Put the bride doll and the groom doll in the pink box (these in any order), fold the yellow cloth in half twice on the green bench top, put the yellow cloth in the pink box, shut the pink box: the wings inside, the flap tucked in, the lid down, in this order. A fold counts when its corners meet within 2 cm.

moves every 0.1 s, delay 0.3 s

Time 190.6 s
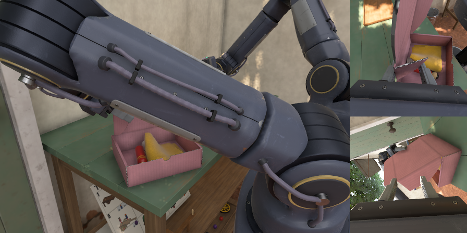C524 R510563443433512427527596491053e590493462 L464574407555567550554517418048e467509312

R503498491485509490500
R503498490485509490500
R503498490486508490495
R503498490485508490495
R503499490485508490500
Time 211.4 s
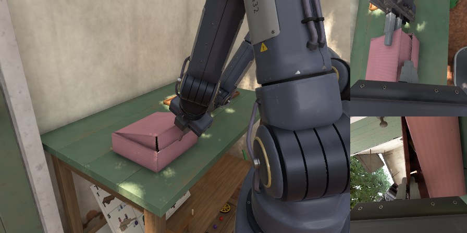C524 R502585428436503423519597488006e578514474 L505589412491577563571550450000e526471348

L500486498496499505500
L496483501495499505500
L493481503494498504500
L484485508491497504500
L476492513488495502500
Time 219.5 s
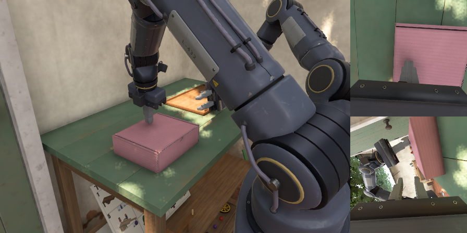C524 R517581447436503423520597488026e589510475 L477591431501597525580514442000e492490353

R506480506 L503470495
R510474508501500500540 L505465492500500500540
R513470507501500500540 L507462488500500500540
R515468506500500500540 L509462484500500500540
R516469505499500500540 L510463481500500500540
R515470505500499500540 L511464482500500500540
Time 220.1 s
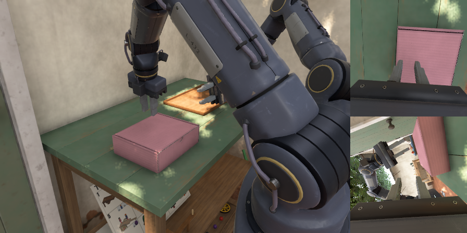C524 R520574450436504423520597488040e592505472 L478580430501597525580514442034e495485348

R512476503500499501527 L509470485500500500533
R508484501 L506479489
R504492500 L502489494
R501497499500500500500 L501496497
R500499499
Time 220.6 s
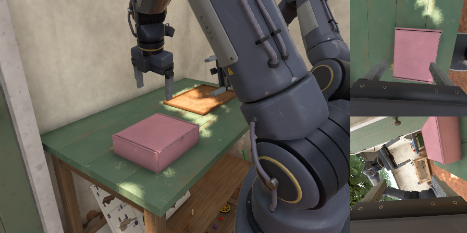C524 R527560453436504423520597488110e599495465 L482562422501597525580514442106e501477336

hold
hold
hold
hold
hold
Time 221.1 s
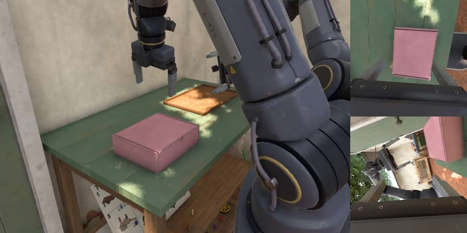C524 R528558453436503423520597488110e599493464 L483559420501597525580514442110e502476334

hold
hold
hold
hold
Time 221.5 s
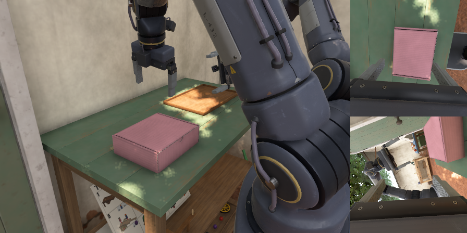C524 R528558453436503423520597488110e599494464 L483559420501597525580514442110e502476334

hold
hold
hold
hold
hold
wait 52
done
